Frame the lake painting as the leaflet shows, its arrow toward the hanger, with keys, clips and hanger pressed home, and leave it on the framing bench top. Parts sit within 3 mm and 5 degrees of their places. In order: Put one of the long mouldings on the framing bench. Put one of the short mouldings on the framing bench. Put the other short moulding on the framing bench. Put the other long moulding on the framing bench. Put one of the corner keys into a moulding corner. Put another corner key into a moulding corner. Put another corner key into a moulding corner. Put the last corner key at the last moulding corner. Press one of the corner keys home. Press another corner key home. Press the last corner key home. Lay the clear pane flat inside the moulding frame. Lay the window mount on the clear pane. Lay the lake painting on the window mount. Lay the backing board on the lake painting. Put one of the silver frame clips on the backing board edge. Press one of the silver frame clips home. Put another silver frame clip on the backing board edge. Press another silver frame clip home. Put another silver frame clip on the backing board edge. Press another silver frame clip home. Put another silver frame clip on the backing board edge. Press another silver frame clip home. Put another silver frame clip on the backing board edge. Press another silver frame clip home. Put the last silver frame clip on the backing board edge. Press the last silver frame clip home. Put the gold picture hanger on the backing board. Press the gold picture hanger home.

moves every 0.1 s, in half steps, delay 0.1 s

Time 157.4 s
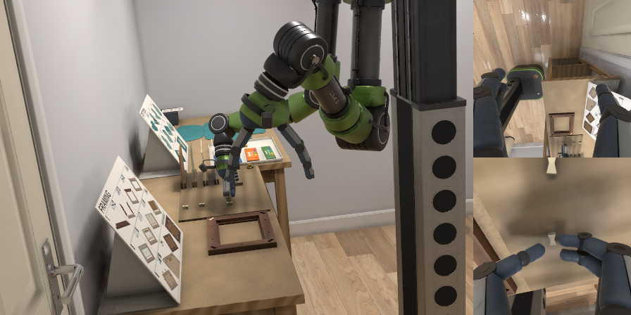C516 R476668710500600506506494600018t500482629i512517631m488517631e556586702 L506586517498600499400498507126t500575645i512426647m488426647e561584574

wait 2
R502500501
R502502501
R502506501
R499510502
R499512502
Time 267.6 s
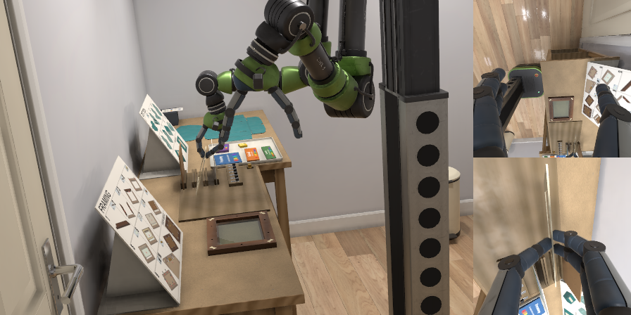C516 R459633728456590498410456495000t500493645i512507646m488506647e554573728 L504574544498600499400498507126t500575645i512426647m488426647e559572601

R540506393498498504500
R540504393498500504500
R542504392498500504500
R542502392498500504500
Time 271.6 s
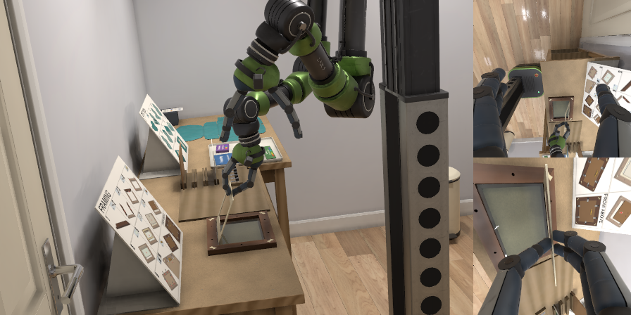C516 R481641653450587497414450493000t500493645i512507646m488506647e552572716 L504574544498600499400498507126t500575645i512426647m488426647e559572601

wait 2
R502500501
R503502499
hold
R502504501
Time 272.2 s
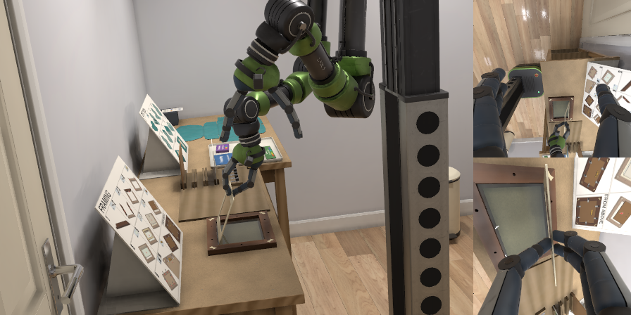C516 R481641653450587496414450493000t500493645i512507646m488506647e552572716 L504574544498600499400498507126t500575645i512426647m488426647e559572601

R502504501
R501506503
R501506503
R503506503
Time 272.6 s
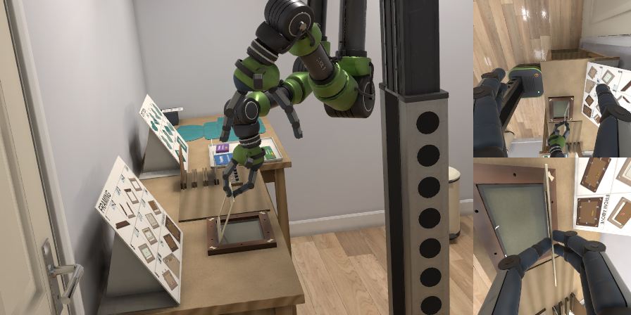C516 R481642653450587496414450493000t500493645i512507646m488506647e552572716 L504574544498600499400498507126t500575645i512426647m488426647e559572601

R503506503
R504506502
hold
R502504501
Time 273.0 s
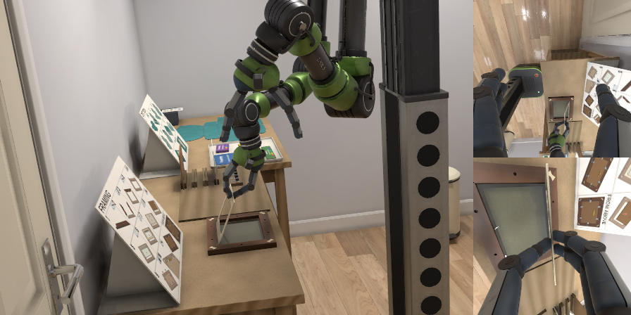C516 R481643653450587496414450493000t500493645i512507646m488506647e552572716 L504574544498600499400498507126t500575645i512426647m488426647e559572601

hold
hold
R501498503
hold
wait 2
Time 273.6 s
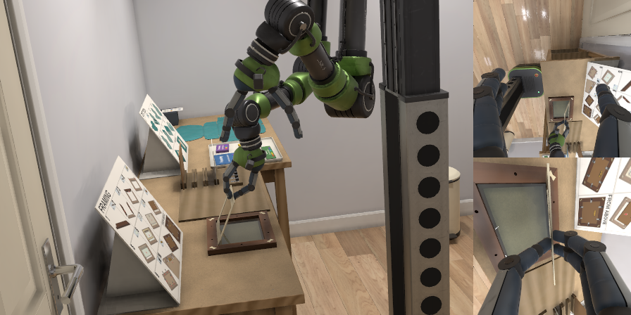C516 R481643653450587496414450493000t500493645i512507646m488506647e552572716 L504574544498600499400498507126t500575645i512426647m488426647e559572601

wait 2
R503498503
R502496505i500493497m500490495
R501496507
R501496509
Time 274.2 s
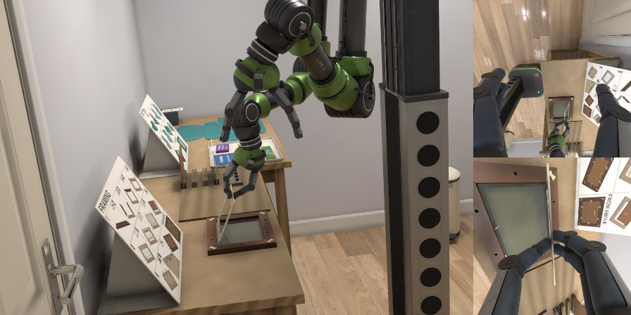C516 R481643653450587496414450493000t500493645i512507646m488506647e552572717 L504574544498600499400498507126t500575645i512426647m488426647e559572601

R502498510
R502498510
R501500507
hold
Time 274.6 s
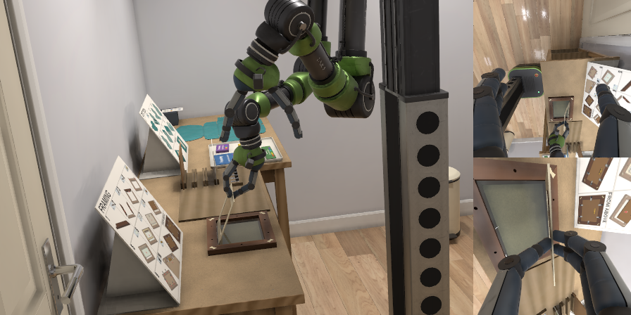C516 R481643654450587496414450493000t500493645i512507646m488506647e552573717 L504574544498600499400498507126t500575645i512426647m488426647e559572601

hold
R501498503
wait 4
R502500501
R503500499502500501500
R502502496504500502500
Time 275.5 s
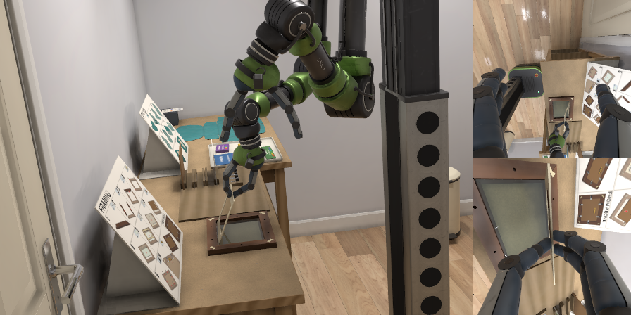C516 R481643655450587496414450493000t500493645i512507646m488506647e553573717 L504574544498600499400498507126t500575645i512426647m488426647e559572601

R502502496504500500500
R501502498504500500500
R501500498
R501500498504502502500
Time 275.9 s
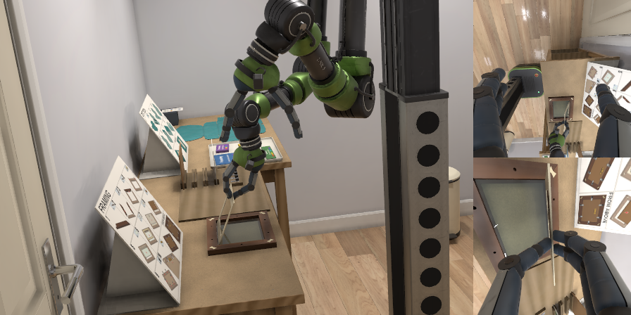C516 R481643654450587498414450491000t500493645i512507646m488506647e551572716 L504574544498600499400498507126t500575645i512426647m488426647e559572601

R503502499
R503502499504500502500
R503502499
hold
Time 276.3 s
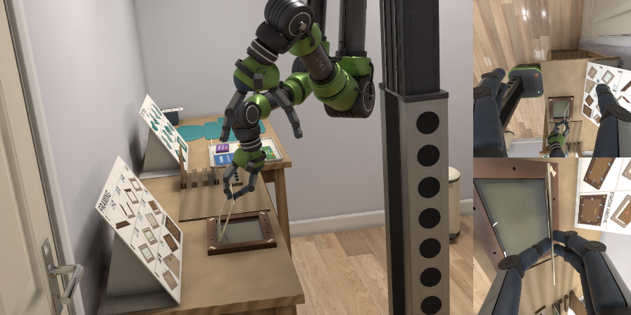C516 R481644653450587500414450491000t500493645i512507646m488506647e551572715 L504574544498600499400498507126t500575645i512426647m488426647e559572601

hold
hold
R499500502
hold
R497500501
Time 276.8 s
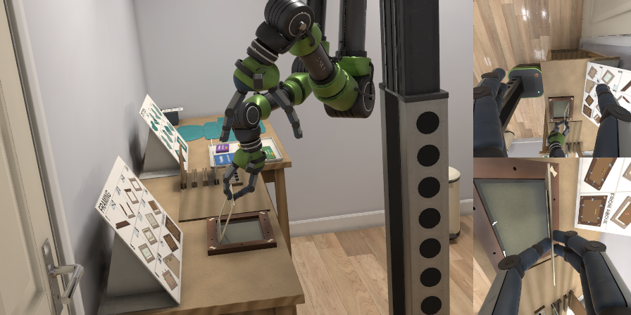C516 R481644653450586500414450490000t500493645i512507646m488506647e551572715 L504574544498600499400498507126t500575645i512426647m488426647e559572601

R497500501
hold
hold
hold
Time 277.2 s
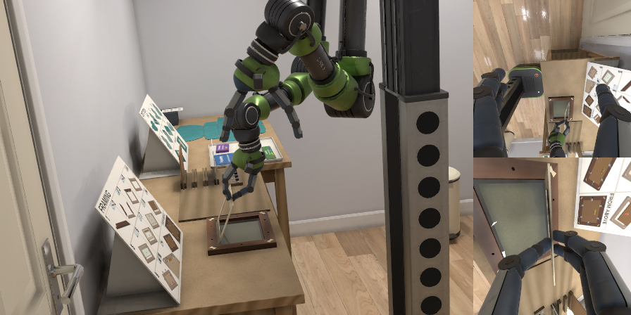C516 R480644653450586500414450490000t500493645i512507646m488506647e550572714 L504574544498600499400498507126t500575645i512426647m488426647e559572601

R507504505496502498500t500506498i500494498m500493497
R510506507492504499500t500502499i500498499m500497499
R518512508490504498500t500499500i500501500m500501500
R523518508490504498500t500498500i500502500m500502500
R524522506494502493500t500497500i500504500m500503500
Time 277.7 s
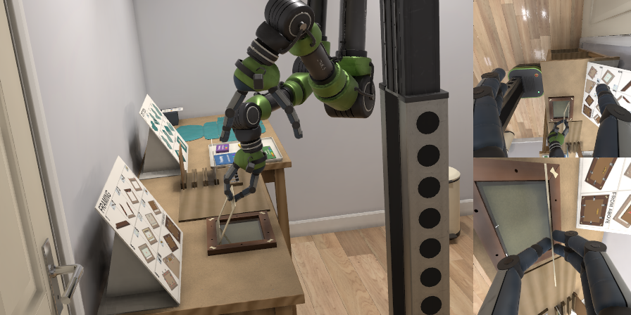C516 R483646653451587498413451494000t500491645i512508646m488508647e552572717 L504574544498600499400498507126t500575645i512426647m488426647e559572601

R524524506498502490500t500496500i500505500m500504500
R521524502499500487500t500488500i500512501m500513500
R519526502500500485500t500481500i500519501m500520500
R519528502501500483500t500480500i500519501m500521500
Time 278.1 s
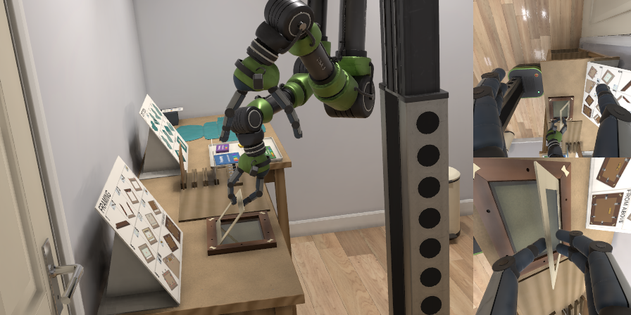C516 R486649654455589497411455495016t500483646i512517646m488515647e552572717 L504574544498600499400498507126t500575645i512426647m488426647e559572601

R518528503501500483500i500513500
R516526503500500485500
R514526502500500485500
R514528502502500486500
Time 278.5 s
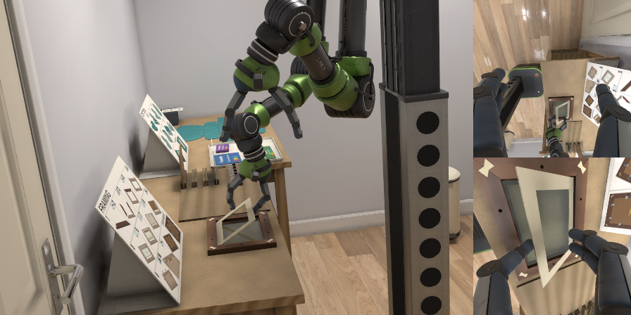C516 R489655654465594497407465495049t500466646i512532647m488533647e550572714 L504574544498600499400498507126t500575645i512426647m488426647e559572601

R513530501503500484500
R510532502502500486500
R510532502500500485500
R509528504499500487500
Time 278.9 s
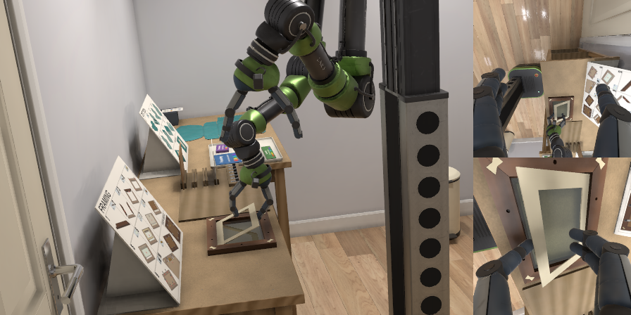C516 R490660654472596498404472495050t500466646i512533647m488533647e547571712 L504574544498600499400498507126t500575645i512426647m488426647e559572601

R507524503499500487500
R506518502500500489500
R504514502
hold
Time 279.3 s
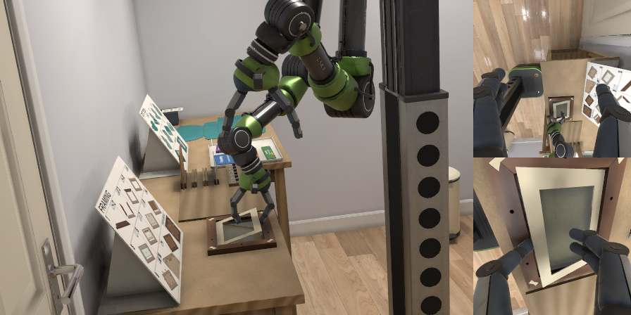C516 R491664654479598498402479495050t500466646i512533647m488533647e543569708 L504574544498600499400498507126t500575645i512426647m488426647e559572602

hold
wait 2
R504498502
R506498502
R510498502
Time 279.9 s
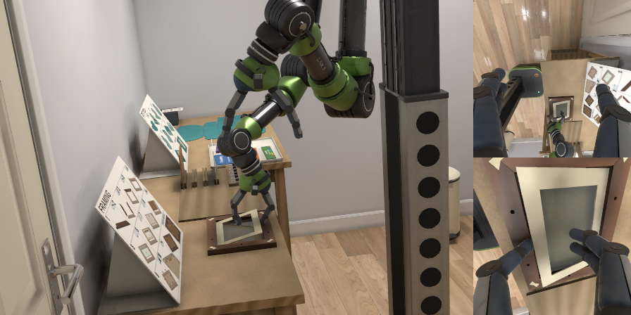C516 R492665654479598498402479495050t500466646i512533647m488533647e542569708 L504574544498600499400498507126t500575645i512426647m488426647e559572602

R510500502
R510500502
R509500504
R509498504
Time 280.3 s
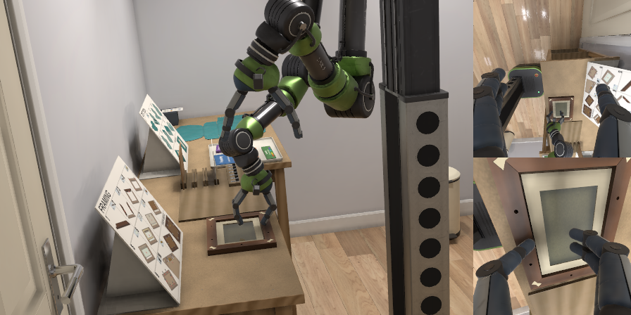C516 R493665654479598498402479495050t500466646i512533647m488533647e543570709 L504574544498600499400498507126t500575645i512426647m488426647e559572602

R509498504
hold
R506500502
hold
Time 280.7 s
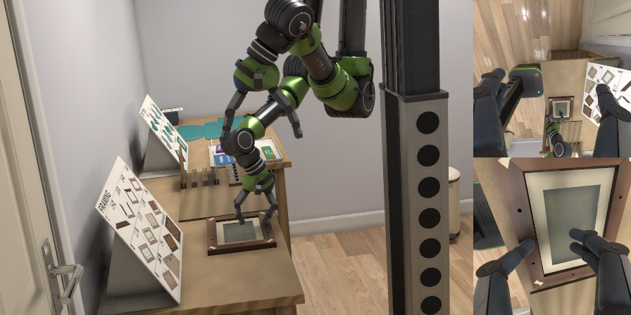C516 R494665654479598498402479495050t500466646i512533647m488533647e544570709 L504574544498600499400498507126t500575645i512426647m488426647e559572601

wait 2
R492484518499500502500t500504500i500495500m500495500
R481470540499500506500t500512500i500488500m500487500
R465452566499500513500t500512500i500488500
R457442586500498515500t500512500i500488500m500487500
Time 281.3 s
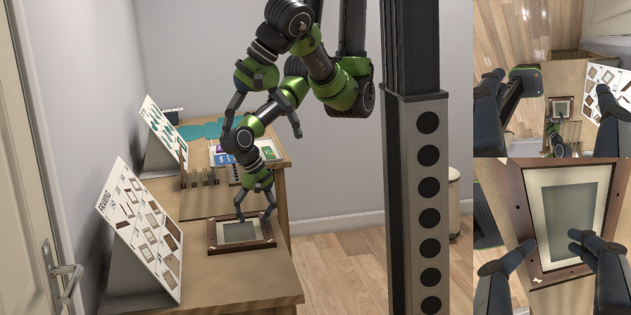C516 R493663656479598498402479495041t500470646i512528647m488529647e545571711 L504574544498600499400498507126t500575645i512426647m488426647e559572601

R455438600500498515500t500503499i500497499m500497499
R459442611499500513500t500506498i500494498m500494498
R466452620500500511500t500501500i500499500m500498500
R470458624501500509500t500505499i500496499m500495499
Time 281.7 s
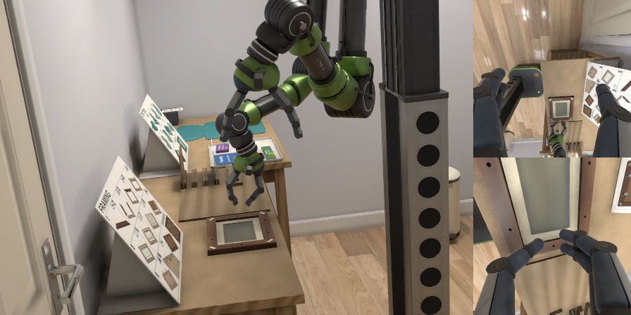C516 R486653671471596497404471494021t500480645i512518646m488518646e553573721 L504574545498600499400498507126t500575645i512426647m488426647e559572602

R475464629501500507500t500507498i500494499m500494499
R475466629501500507500t500501501i500499501m500500501
R476466631t500500501i500500501m500499500
R474464630502500505500t500497502i500502501m500502501
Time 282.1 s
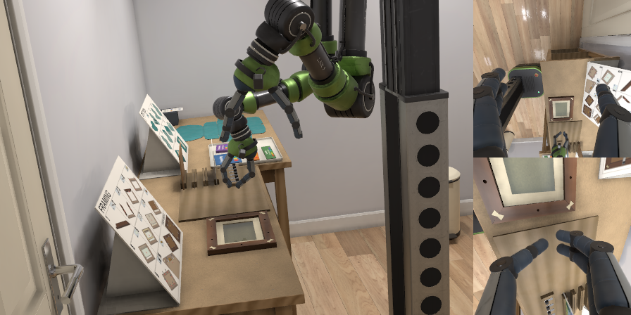C516 R481647691467594497406467494011t500486644i512514646m488513646e561574727 L504574544498600499400498507126t500575645i512426647m488426647e559572601

R474464630502500505500
R474464630502502505500
R475464629501502507500m500501500
R475466629
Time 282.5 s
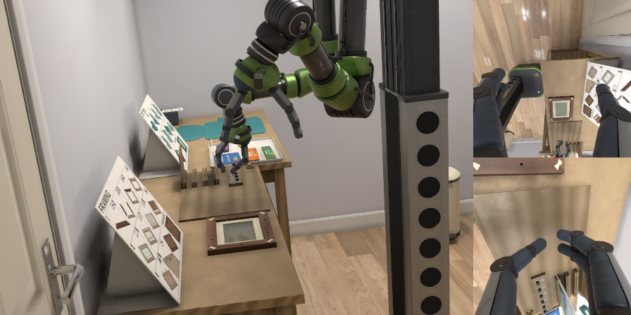C516 R477641713465594496407465494015t500483646i512515647m488515647e565574728 L504574544498600499400498507126t500575645i512426647m488426647e559572601

R473468628
R472472630501500503500
R470480631503500499500
R469488633502500496500
